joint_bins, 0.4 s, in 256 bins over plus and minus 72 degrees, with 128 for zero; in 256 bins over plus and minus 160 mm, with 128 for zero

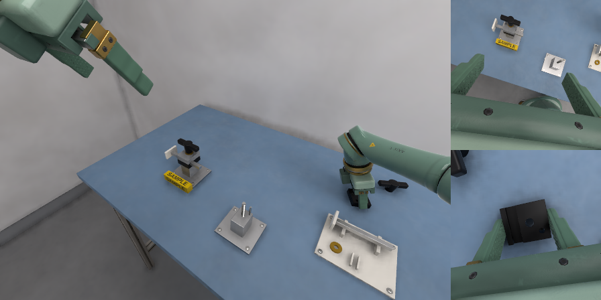R joints 86 26 -99 49 -139 101 90, 609 -348 867, -4 -37 -93, -100 7 1, 58. L joints 123 56 -66 123 -122 121 9, 417 206 1280, 55 -18 -81, -35 -94 -3, 110. Torso joints 328. Base. Camera 155 11 1375, 77 10 -63, 13 -99 0

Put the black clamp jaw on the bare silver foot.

129 129 128 129 128 129 128 110 128 128 128 128 128 128 128 255 128 128 128 128
